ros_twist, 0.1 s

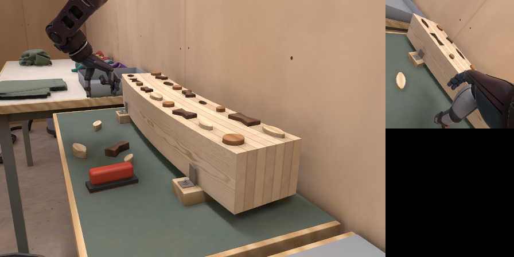R 299 -281 911, 0 -1 -100, 91 -42 0, 61, tips 13 2 105, 20 76 106, 6 76 105, -8 34 55, -18 33 50. Base. Camera -438 -1009 1126, 83 47 -31, 50 -87 1

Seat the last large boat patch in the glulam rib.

twist: {linear: {x: -0.195, y: -0.028, z: -0.111}, angular: {x: -0.04, y: 0.01, z: 0.08}}
gripper: {position: 0.061}
thumb: {thumb_x: 0.000, thumb_y: 0.000, thumb_z: 0.000}
index: {index_x: 0.000, index_y: 0.000, index_z: 0.000}
middle: {middle_x: 0.000, middle_y: 0.000, middle_z: 0.000}
ring: {ring_x: 0.000, ring_y: 0.000, ring_z: 0.000}
little: {little_x: 0.000, little_y: 0.000, little_z: 0.000}
cmd_vel: {linear: {x: 0.000, y: 0.000}, angular: {z: 0.00}}
